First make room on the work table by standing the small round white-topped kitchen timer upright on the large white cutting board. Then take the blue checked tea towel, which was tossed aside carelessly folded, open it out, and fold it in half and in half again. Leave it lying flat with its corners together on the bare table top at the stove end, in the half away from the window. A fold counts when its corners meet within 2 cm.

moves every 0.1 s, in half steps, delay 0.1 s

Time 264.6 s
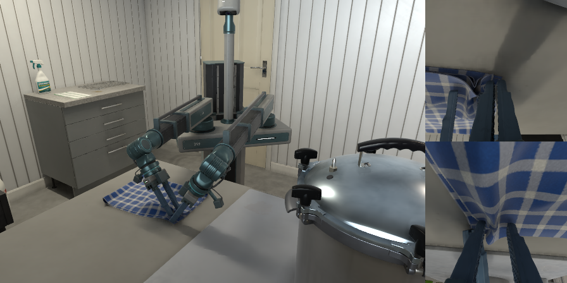C520 R468644470548581468555500584043e445593514 L467645459446583513477500403004e508593475

R512496517500500500510
R512496517
R512498517500502500511
R514498518
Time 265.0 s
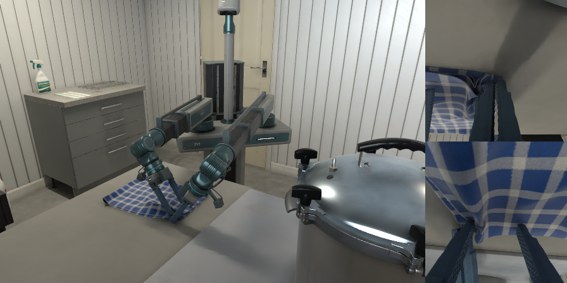C520 R471644474548581468555500583069e448593518 L467645459446583513477500403004e508593475

R514496518500500500500
R510496515
R509498513
hold
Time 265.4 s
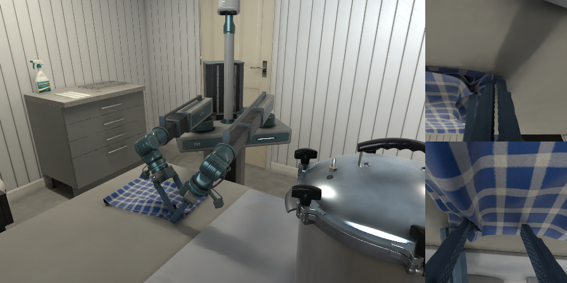C520 R473644476548581468555500583069e450593521 L467645459446583513477501403004e508593475

L502498500
hold
hold
R500496500
R498492498500498498500
